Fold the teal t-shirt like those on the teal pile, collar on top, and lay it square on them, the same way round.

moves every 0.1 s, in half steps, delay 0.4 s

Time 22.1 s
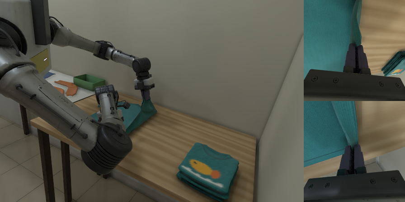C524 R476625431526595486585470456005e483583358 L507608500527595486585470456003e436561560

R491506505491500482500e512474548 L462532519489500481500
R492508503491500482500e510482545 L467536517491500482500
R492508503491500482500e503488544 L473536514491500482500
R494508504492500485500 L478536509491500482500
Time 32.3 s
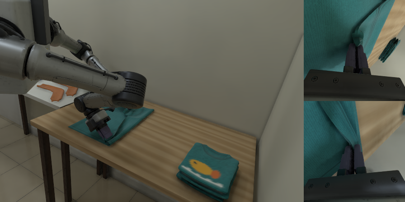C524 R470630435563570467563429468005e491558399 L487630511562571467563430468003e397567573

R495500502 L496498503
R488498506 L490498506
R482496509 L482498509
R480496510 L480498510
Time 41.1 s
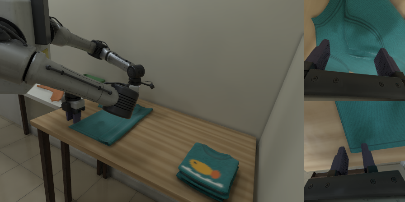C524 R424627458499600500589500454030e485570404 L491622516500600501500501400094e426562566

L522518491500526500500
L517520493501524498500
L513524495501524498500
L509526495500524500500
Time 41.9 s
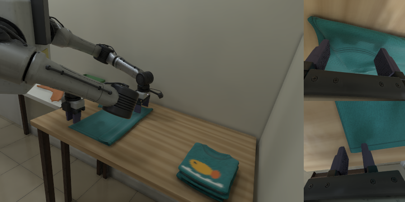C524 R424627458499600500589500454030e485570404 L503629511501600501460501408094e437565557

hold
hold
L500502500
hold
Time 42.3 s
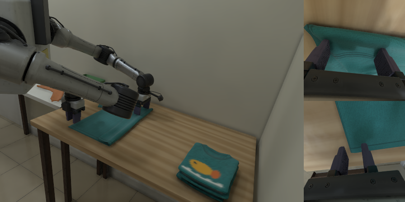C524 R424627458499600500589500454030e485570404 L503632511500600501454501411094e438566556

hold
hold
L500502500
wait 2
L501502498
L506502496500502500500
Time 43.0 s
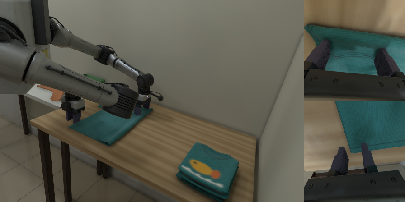C524 R424627458499600500589500454030e485570404 L503632511500600501454501411094e438566556

L509502495
L509500495500502500500
L509500495500502500500
L509502495500502500500
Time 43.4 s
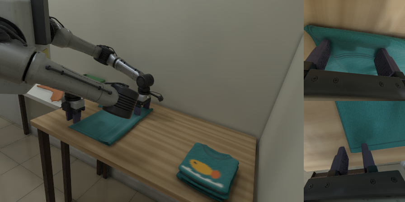C524 R424627458499600500589500454030e485570404 L504632511500600501454501411094e438567556

L510502494500502500500
L510502494500504500500
L511500496
L511500496500502500500
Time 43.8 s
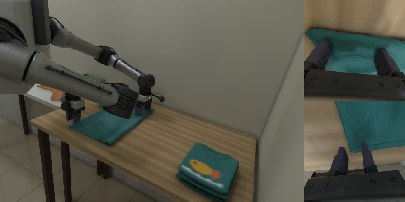C524 R424627458499600500589500454030e485570404 L506633510500600501453501412094e439567554

hold
L504502497
hold
hold
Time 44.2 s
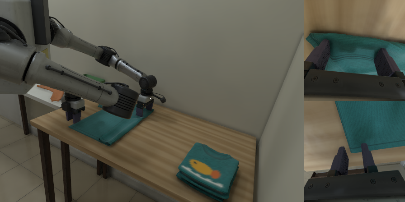C524 R424627458499600500589500454030e485570404 L508633509500600501451501413094e441567553

hold
L501500498
L504500497500502500500
L506500496
L509502495
L509502495500502500500
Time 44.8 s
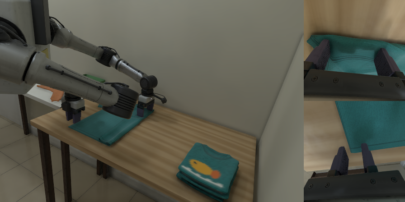C524 R424627458499600500589500454030e485570404 L508633508500600501451501413094e442567552

L509502495
L508500497
L508500497
L509502495501502498500
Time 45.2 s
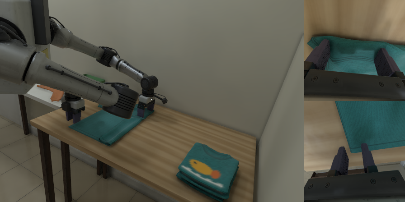C524 R424627458499600500589500454030e485570404 L510633507500600501450501413094e443568551

L507502495
L506502496
hold
hold
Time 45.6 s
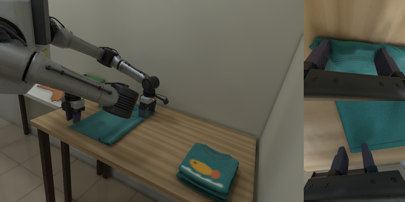C524 R424627458499600500589500454030e485570404 L511633507500600501449501414094e444568550

hold
L500486500499496502500
L498472499499490502500
L499466502500486500500
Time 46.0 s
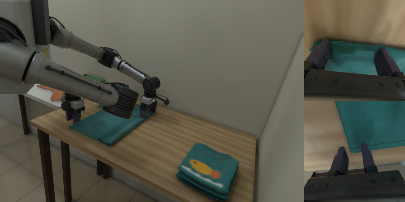C524 R424627458499600500589500454030e485570404 L513634506501600501448501414094e445568548

L496470503500486500500
L491474505500480500500
L481478507500474500460
L466482515500468500460
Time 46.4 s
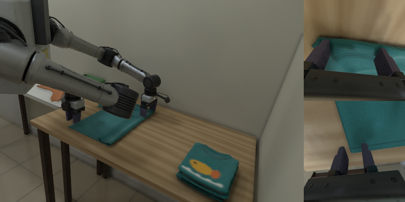C524 R424627458499600500589500454030e485570404 L512630506500600501452501412094e445567549

L452484521499466502460
L439484526499466502500
L430484526500466500460
L422488529500466500460
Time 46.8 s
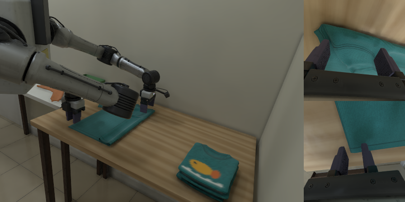C524 R424627458499600500589500454030e485570404 L510625507500600501467501406094e443565552

L419488530500466500462
L421492531499468502500e433480543
L423494530499468502500
L429496528499466502500
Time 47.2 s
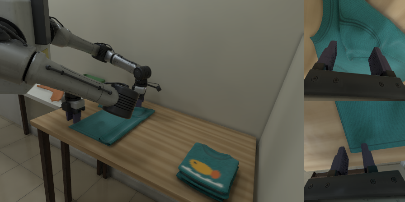C524 R424627458499600500589500454030e485570404 L497621513500600501492501400064e433564560

L434498526500466500500
L436504527500466500500
L436506527500466500500
L433506528499466502500
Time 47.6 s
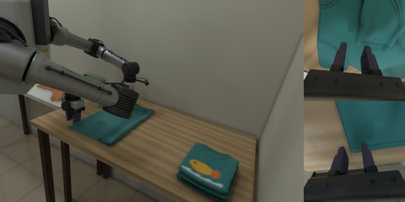C524 R424627458499600500589501454030e485571404 L480620519500600501516501401030e419561569

L433506528499466502500
L436508527500466500500
L439510524500466500500
L443510521500466500500
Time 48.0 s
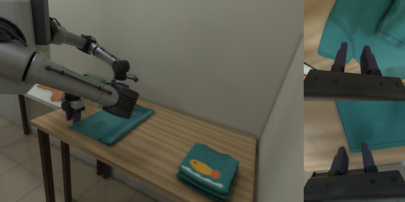C524 R424627458499600500589501454030e485571404 L467620525500600501540501408030e406557575

L448512519500466500500
L456514517500466500500
L464514514500468500500
L472516511499470502500
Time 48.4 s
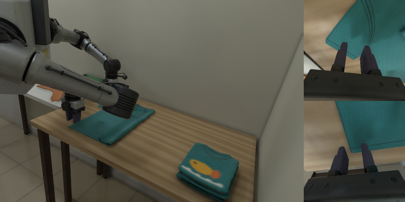C524 R424627458499600500589501454030e485571404 L453622530500600500561500421030e393552578

L478520509499474502500
L481522507500474500500
L486522506500476500500
L491514505500486500500
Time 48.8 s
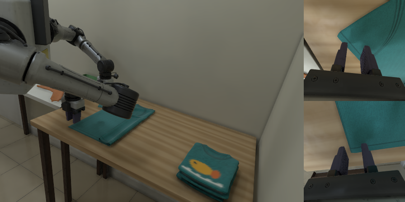C524 R424627458499600500589500454030e485571404 L445625534500600500579500438030e385547579

hold
L500500500
hold
L501500498500498500500
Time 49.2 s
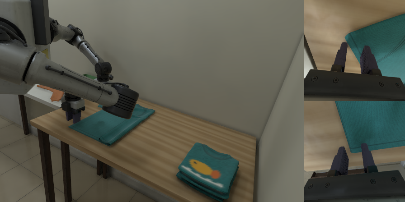C524 R424627458499600500589500454030e485571404 L441629535499600500588501453030e382546580

R500504500 L500502500500490500500
R499506502 L500506500500482500500
R496510503 L498510499500474500500
R495510502 L496510498500468500500
R497512501 L496510498500466500500
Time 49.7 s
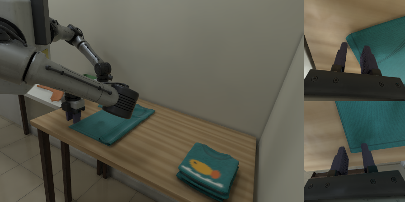C524 R424627458499600500589500454030e485571404 L441629535499600500589501455030e382546580

R497512501e497498505 L499510497500464500500
R497512501 L501510498502464501500
R496510503501498498500 L498510499502466501500
R496510503 L498508499500472500500
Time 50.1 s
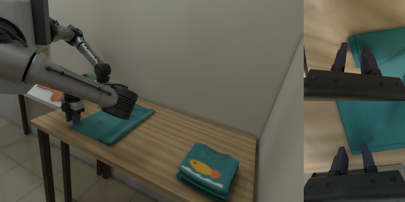C524 R423629459499600500589500454030e484572404 L441631535499600500596501473030e382547579

R497508501 L498506499500478500500
L500504500501486498500
R500502500
L500500500500500500500
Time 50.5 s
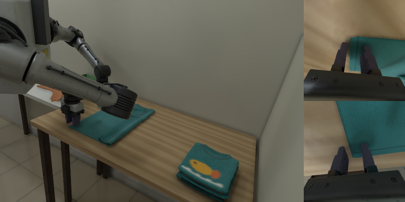C524 R423632459500600500589500454030e483572405 L440633535499600500600501498030e383549579

hold
hold
hold
R500502500 L500502500
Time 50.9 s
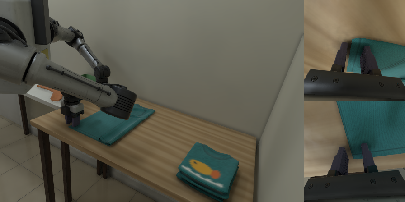C524 R423633459500600500589500454030e483572406 L440634535500600501600500506030e383549579

R500504500 L500504500
R500504500 L500504500
R500504500 L500504500
R500504500 L500504500
R500506500 L500506500
L500506500
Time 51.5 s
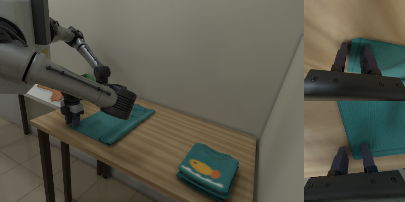C524 R423633459500600500589500455030e483573406 L440634535499600500600501506030e383549579

R500504500500500500496 L498506499500500500496
R500506500 L498504499
R500504500
R500504500500500500506 L500504500499500502506
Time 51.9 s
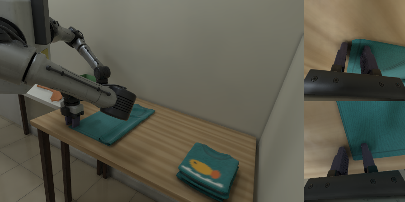C524 R423634459500600500589500455030e483573406 L440635535499600500600501506030e383550579

hold
hold
R500502500499500502495 L498504499500500500496
R501502498 L500504500
R504504497502500501491 L503504499500500500491
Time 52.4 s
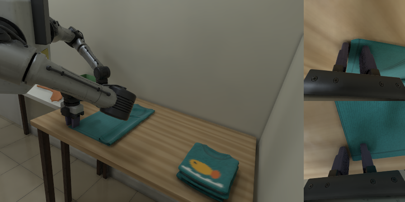C524 R423634459500600500589500454026e482573406 L441635535500600500600500506026e383550579

R506504496 L504504500
R504504495500500500495 L503504499501500503494
R506504496 L505504498
R504504495500500500497 L505504498500500500497
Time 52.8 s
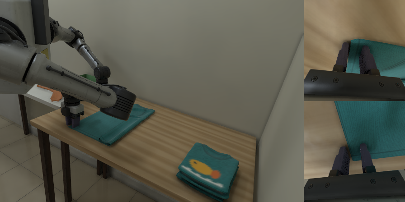C524 R423634459500600499589500454022e483573406 L440635535500600500600500506026e383550579

R507504495 L505504498
R506504496500500500497 L505504498500500500497
R507504495 L507504499
R507504495 L507504499
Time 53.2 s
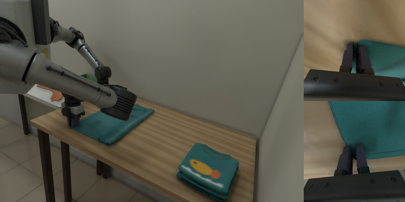C524 R424634459500600500589500455012e483573405 L442635535499600501600501506011e384551579

R507504495 L507504499
R507504495 L507504499
hold
L503504499
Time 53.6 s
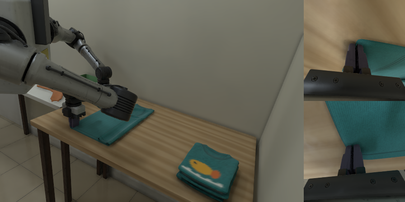C524 R425634458500600500589500455003e484573404 L443635535500600501600500506003e385551579

R504504497
hold
hold
hold
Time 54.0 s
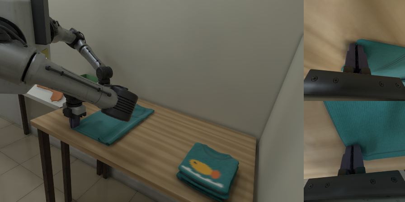C524 R426634458500600500589500454003e484572403 L444635535500600501600500506003e385552579

R504500495500500500495 L509490495500504500500
R507494495 L516476490499508502500
R510490494 L522468486497512501500
R511486496 L523466489500512500500
R508486497 L523464489500514500500
R509488495 L524466487500514500500
R510488494 L527466486500514500500
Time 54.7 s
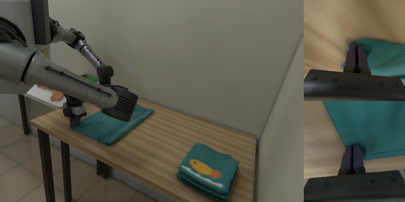C524 R426634457500600500589500454003e485572402 L445633534499600500600501503003e386552579

R512486494 L529468485500516500500
R511488496 L529468485500516500500
R511490496 L529470485500518500500
R512490494 L530472484500518500500
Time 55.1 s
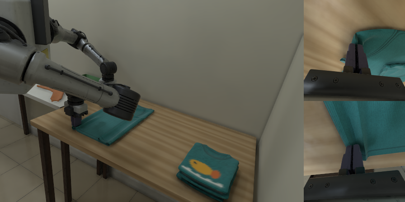C524 R428631456500600500589500454002e486570400 L450626532499600500600501494003e389552578

R512488493 L533474483500518500500
R512488493 L535474483502518501500
R512490494503500504500 L535476483504520502500
R512490494506500512500 L536476482510520507500
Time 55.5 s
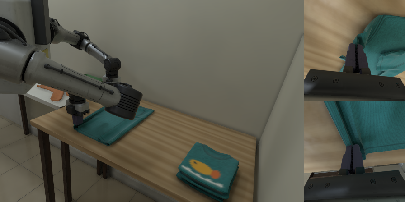C524 R430628455500600500589500455002e488568399 L456619528499600500598501482003e394553578

R513490491507500517500 L536476482514520511500
R515492492508500520500 L538478481518520513500
R514494494510500520500 L536482480517520515500
R512498494512500521500 L534494481517520515500
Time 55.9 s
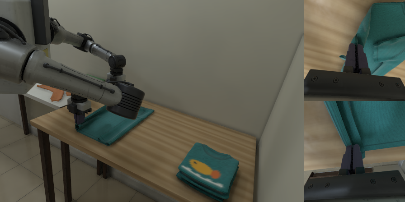C524 R433626454499600501589501454002e490566396 L463613525499600502595502469003e401556576

R512500493512500521500 L534506481517520515500e569512467
R512504493510500520500 L534518481516520517500e570504465
R512506493510502520500 L536522482516518517500e570494465
R514508494511502519500 L535524483516518517500e568490464
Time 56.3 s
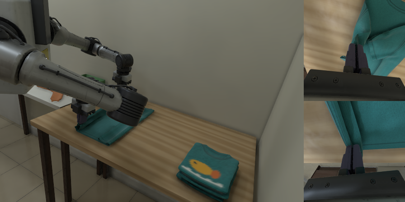C524 R436624452486599507588516455002e492566386 L471609521491599514589514456003e415560571

R512508493511500519500 L535526483515518516500e567488463
R512508493509500518500 L533526483514518518500e564486460
R512508494508500520500 L533526483514516518500e563486457
R512508494509500518500 L531524482512516517500e559484455
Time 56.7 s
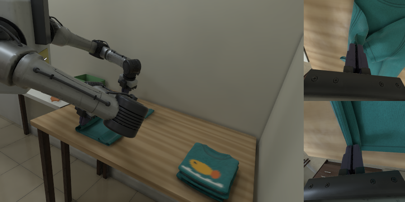C524 R438625451471595514584532457002e492568375 L478611517482595527579530447003e430561564

R510508494509500518500 L530524484512516517500e556484454
R509506495509500518500 L528522484510514516500e554482453
R509508495507500517500 L528524484509514518500e551484449
R511506496508500515500 L527522486509512518500e547486449
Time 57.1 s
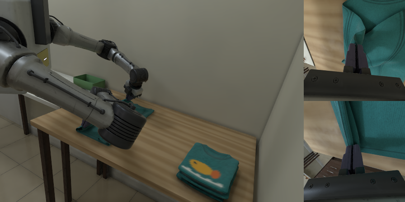C524 R441626450459589521579546459002e491571366 L485617514475588540568545442003e443558555

R510504494506500514500 L527520486508512515500e545486448
R510508494507500512500 L524520487508510515500e540488448
R509506495507500512500 L521518488508510515500e536488449
R508504497507500512500 L520518490507510512500
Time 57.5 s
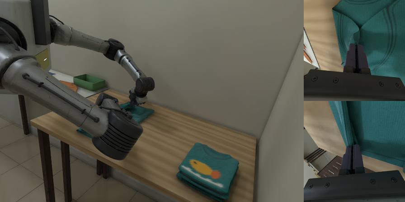C524 R443628449449582527572558463002e489573360 L490622510469581550555558439003e455555545

R506504496506500512500 L518516491506508512500
L512510494
R500502500 L504504497501502503500
hold
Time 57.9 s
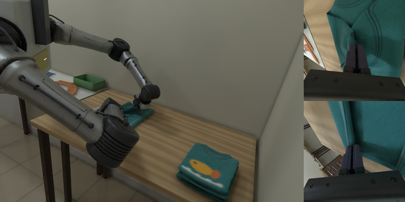C524 R445629447441575531567566466002e487576355 L495626508464574557543567440003e463552534

hold
hold
hold
hold
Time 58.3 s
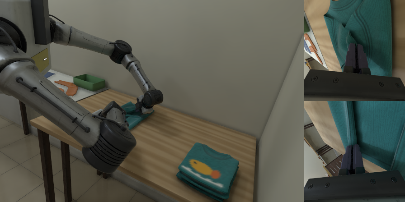C524 R446629447438571533563570468002e485577354 L498628506463570560537571440003e466554528

R504500497 L503500499502500501500
R509500495501500503500 L505500498504502502500
R512500493 L507500495503502504500e511494483
R514500494501500503500 L508500493503502504500
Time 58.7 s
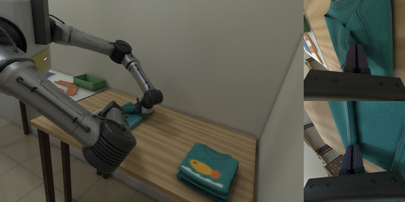C524 R446629447438571533563570468002e486577354 L498628506463570560537571440003e466554528

R514500494501500503500 L507498495505502504500e513490477
R515502492503500504500 L506500496505502504500
R515502492 L510500494505502504500
R515502492501500503500 L509502495
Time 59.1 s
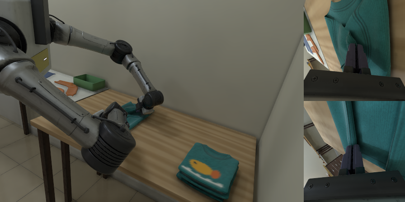C524 R448629446437570533563571468002e485577353 L499628506462569562535573441003e467554527

R514500494501500503500 L507500495503500504500
R511500496 L505500498504500502500
R505500498
hold
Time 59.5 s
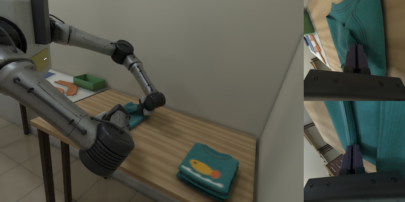C524 R451630444436569534561573469002e485577351 L501628505461565565532576443003e469553522

hold
R500500500500500500515 L500500500499502502513
hold
hold
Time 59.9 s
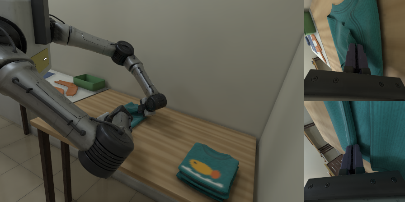C524 R453630443435568534561573469002e484577349 L501628504460564566531577444003e470553520

hold
hold
L501498498
R505498498 L503498495
R510496494 L507498490
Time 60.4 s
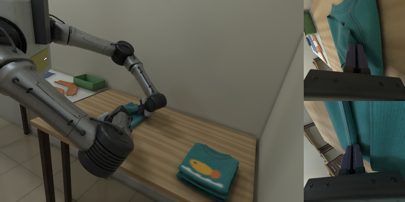C524 R453630443435568534561573469007e484577349 L502628504460564566530577444006e470553520

R516496490 L510498485
R519496489 L511496481e510494480
R522492491e508486493 L511492481498500499500
R523488489497500496500 L514488480496500498500
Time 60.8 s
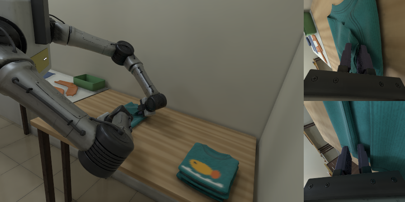C524 R453630443435568534561573469017e484577349 L502628504460564566530577444016e470553520

R526484488495500491500 L515484478491500496500
R525482485494500486500 L516480477486500491500
R522476486492500480500 L513474477479500488500
R522470491489500477500 L511470481476500486500
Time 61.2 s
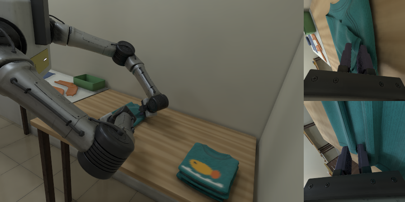C524 R457629441435568534561573469017e485576347 L504627500461564566530577443016e471553516

R519466493486500473500 L512468484475500483500
R514464494484500472500 L511466486473498482500
R510466494484500472500 L508466488471498482500
R509470495486500473500 L503468493472500484500
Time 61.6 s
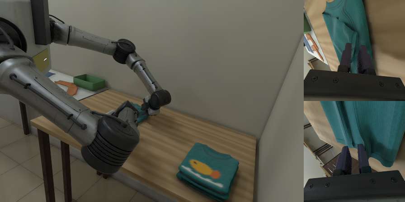C524 R462625438442575531567566466017e488569346 L507623495464572559534569436016e472550517

R504482500493500483500 L502480496483500489500
hold
R499500497
hold
